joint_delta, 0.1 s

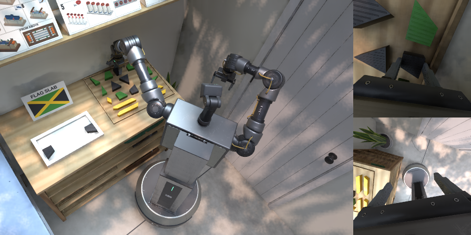R joints 139 3 -113 99 -61 45 -172, 456 -26 274, 0 0 -100, 0 -100 0, 110. L joints -48 136 -28 82 -4 37 97, 425 689 36, 0 0 -100, 51 86 0, 54. Torso joints 681. Base. Camera -751 63 1574, 54 5 -84, 35 -92 17

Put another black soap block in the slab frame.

R501501500500500500500500 L513501499502489506494496 B500500500
